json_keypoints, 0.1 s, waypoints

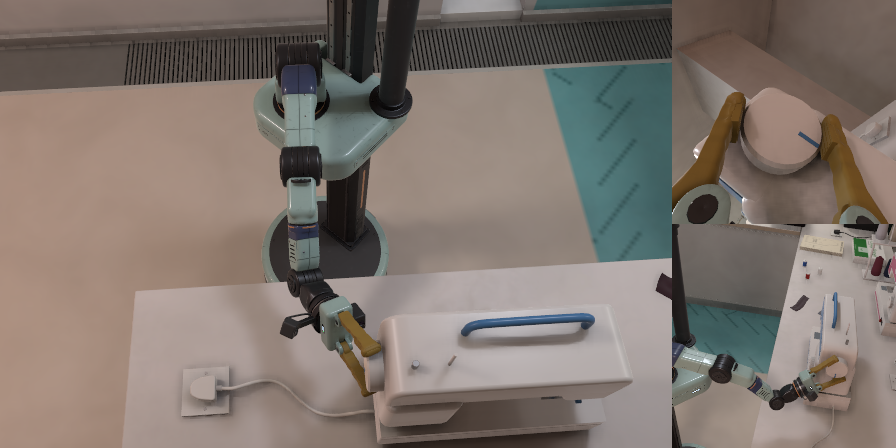R 412 467 236, 29 87 41, 32 32 -89, 76. Camera 620 578 1164, -35 -30 -89, -66 75 0
{"arm": {"points": [377.2, 363.4, 186.7, 396.8, 452.1, 278.5, 427.0, 482.4, 193.1]}}

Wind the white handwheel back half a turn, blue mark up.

{"arm": {"points": [371.0, 356.7, 227.5, 410.8, 466.7, 278.1, 414.9, 471.0, 192.2]}}
